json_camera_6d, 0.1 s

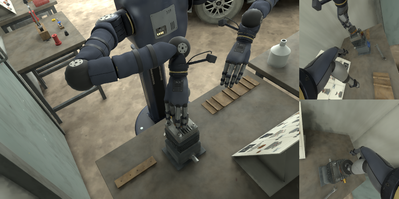R 118 46 777, 16 66 73, -19 75 -63, 46, tips 17 45 122, 21 105 124, 4 107 126, -12 55 121, -28 104 102. L 316 -97 895, 2 75 66, 52 -57 64, 96, tips 15 14 122, 21 -109 123, 4 -109 124, -13 -109 121, -28 -107 100. Base. Camera 894, -16 -66 -74
{"right": {"position": [0.118, 0.046, 0.777], "rotation": [0.968, 0.035, -0.248, -0.189, 0.751, -0.632], "gripper": 0.046, "thumb": [0.017, 0.045, 0.122], "index": [0.021, 0.105, 0.124], "middle": [0.004, 0.107, 0.126], "ring": [-0.012, 0.055, 0.121], "little": [-0.028, 0.104, 0.102]}, "left": {"position": [0.316, -0.097, 0.895], "rotation": [-0.856, -0.327, 0.401, 0.517, -0.569, 0.639], "gripper": 0.096, "thumb": [0.015, 0.014, 0.122], "index": [0.021, -0.109, 0.123], "middle": [0.004, -0.109, 0.124], "ring": [-0.013, -0.109, 0.121], "little": [-0.028, -0.107, 0.100]}, "base": [0.000, 0.000, 0.000]}

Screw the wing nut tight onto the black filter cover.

{"right": {"position": [0.118, 0.048, 0.775], "rotation": [0.953, 0.088, -0.291, -0.256, 0.747, -0.613], "gripper": 0.031, "thumb": [0.019, 0.052, 0.119], "index": [0.021, 0.105, 0.125], "middle": [0.004, 0.107, 0.126], "ring": [-0.012, 0.053, 0.120], "little": [-0.028, 0.104, 0.102]}, "left": {"position": [0.316, -0.096, 0.894], "rotation": [-0.856, -0.328, 0.401, 0.517, -0.569, 0.639], "gripper": 0.096, "thumb": [0.015, 0.015, 0.122], "index": [0.021, -0.108, 0.123], "middle": [0.004, -0.109, 0.124], "ring": [-0.013, -0.110, 0.121], "little": [-0.028, -0.107, 0.099]}, "base": [0.000, 0.000, 0.000]}
